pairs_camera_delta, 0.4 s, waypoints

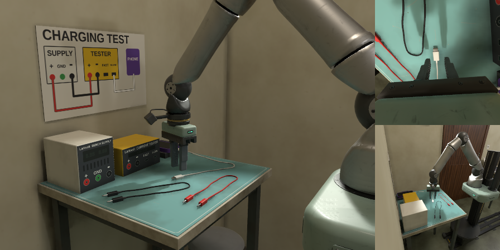R -25 114 930, 0 98 20, -59 -16 79, 32. Base. Camera 341, 0 -98 -20

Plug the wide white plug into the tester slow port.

position x=+1 y=+8 z=-2 rotation rx=+0.0 ry=-0.9 rz=-0.1 | base forward=+0 left=+0 turn_left=+0.0
